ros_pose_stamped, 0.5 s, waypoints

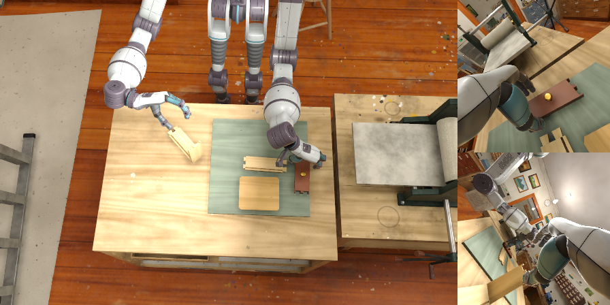R 552 -176 200, 46 68 -57, -29 72 63, 82, tips 21 7 153, 30 109 155, 6 110 155. L 630 338 48, 0 0 -100, 1 -100 0, 74, tips 21 -11 153, 30 -106 155, 6 -105 155. Base. Camera 1197 116 1636, -34 -5 -94, -11 99 -2
right_pose: {position: {x: 0.5517, y: -0.1763, z: 0.2001}, orientation: {x: -0.049, y: 0.885, z: 0.369, w: 0.279}}
right_gripper: {position: 0.0820}
right_thumb: {thumb_x: 0.0212, thumb_y: 0.0070, thumb_z: 0.1530}
right_index: {index_x: 0.0296, index_y: 0.1090, index_z: 0.1546}
right_middle: {middle_x: 0.0061, middle_y: 0.1098, middle_z: 0.1549}
left_pose: {position: {x: 0.6296, y: 0.3379, z: 0.0482}, orientation: {x: 1.000, y: 0.004, z: -0.002, w: 0.000}}
left_gripper: {position: 0.0742}
left_thumb: {thumb_x: 0.0213, thumb_y: -0.0108, thumb_z: 0.1532}
left_index: {index_x: 0.0299, index_y: -0.1056, index_z: 0.1549}
left_middle: {middle_x: 0.0059, middle_y: -0.1052, middle_z: 0.1546}
base: {forward: 0.0000, left: 0.0000, turn_left: 0.000}

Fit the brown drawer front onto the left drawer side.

right_pose: {position: {x: 0.5519, y: -0.1762, z: 0.1999}, orientation: {x: -0.049, y: 0.885, z: 0.370, w: 0.279}}
right_gripper: {position: 0.0823}
right_thumb: {thumb_x: 0.0213, thumb_y: 0.0071, thumb_z: 0.1531}
right_index: {index_x: 0.0296, index_y: 0.1092, index_z: 0.1546}
right_middle: {middle_x: 0.0061, middle_y: 0.1091, middle_z: 0.1542}
left_pose: {position: {x: 0.6299, y: 0.3388, z: 0.0280}, orientation: {x: 1.000, y: 0.004, z: -0.001, w: 0.000}}
left_gripper: {position: 0.0777}
left_thumb: {thumb_x: 0.0214, thumb_y: -0.0085, thumb_z: 0.1532}
left_index: {index_x: 0.0298, index_y: -0.1072, index_z: 0.1548}
left_middle: {middle_x: 0.0060, middle_y: -0.1072, middle_z: 0.1546}
base: {forward: 0.0000, left: -0.0001, turn_left: 0.000}
